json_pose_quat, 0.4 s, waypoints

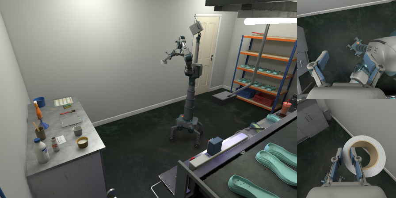R 548 -236 1299, 73 25 -64, 31 -95 -2, 21. L 228 192 1531, 33 -29 -90, -71 -70 -4, 96. Base. Camera -360 2582 1972, 35 -83 -43, -92 -39 0
{"right": {"position": [0.548, -0.236, 1.299], "rotation": [0.075, -0.894, -0.139, -0.419], "gripper": 0.021}, "left": {"position": [0.228, 0.192, 1.531], "rotation": [0.070, 0.897, -0.381, 0.211], "gripper": 0.096}, "base": [0.000, 0.000, 0.000]}

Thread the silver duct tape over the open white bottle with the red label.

{"right": {"position": [0.551, -0.231, 1.299], "rotation": [0.072, -0.895, -0.141, -0.417], "gripper": 0.001}, "left": {"position": [0.232, 0.197, 1.529], "rotation": [0.073, 0.898, -0.380, 0.211]}, "base": [0.042, 0.035, 0.073]}
